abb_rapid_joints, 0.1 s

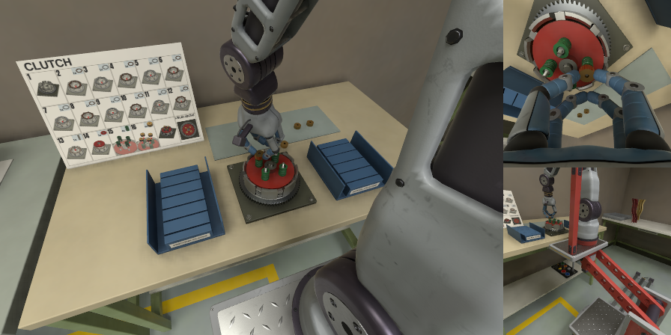R joints -8 7 136 -21 32 -16, 665 5 981, 15 -17 -97, 75 67 0, 18, tips 18 -17 147, 18 17 147, -18 6 143, -18 -6 142. Torso joints 406. Base. Head -19 49. Camera 287 165 1374, 62 -21 -76, -32 -95 0
MoveAbsJ [-7.9,6.8,136.2,-21.1,31.7,-16.4], vmax, fine, tool0;
g_MoveTo 17.9;
Set_thumb [18.1,-16.8,146.8];
Set_index [18.4,17.1,146.6];
Set_middle [-18.4,5.6,142.6];
Set_ring [-18.4,-5.6,142.5];
Set_torso [406.3];
Set_base [0.0,0.0,0.0];
Set_head [-18.9,49.1];

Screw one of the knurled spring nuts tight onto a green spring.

MoveAbsJ [-9.1,9.0,133.2,-21.0,39.2,13.8], vmax, fine, tool0;
g_MoveTo 2.9;
Set_thumb [18.1,-0.3,139.8];
Set_index [18.4,-6.0,136.5];
Set_middle [-18.4,-4.4,137.5];
Set_ring [-18.4,4.4,137.5];
Set_base [0.0,-0.1,0.0];
